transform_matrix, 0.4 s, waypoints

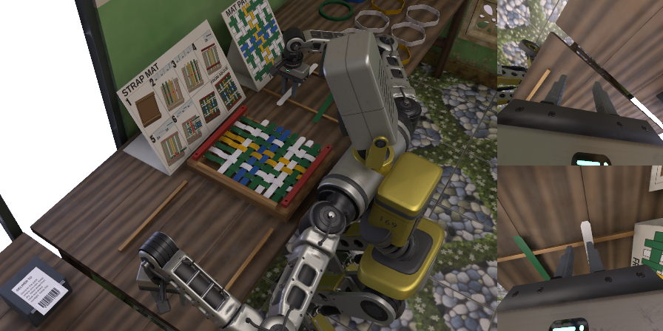R 450 -284 53, 0 0 -100, 100 3 0, 25. L 257 537 106, 0 -1 -100, 88 48 0, 50. Base. Camera -202 878 1206, 38 -53 -76, -82 -58 0
right matrix: -0.033 0.999 0.002 0.450 0.999 0.033 0.004 -0.284 0.004 0.002 -1.000 0.053; gripper: 0.025
left matrix: -0.483 0.876 -0.001 0.257 0.876 0.483 -0.006 0.537 -0.004 -0.004 -1.000 0.106; gripper: 0.050
base: 0.000 0.000 0.000

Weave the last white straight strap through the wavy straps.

right matrix: -0.028 1.000 0.003 0.469 1.000 0.028 0.000 -0.442 0.000 0.003 -1.000 0.050
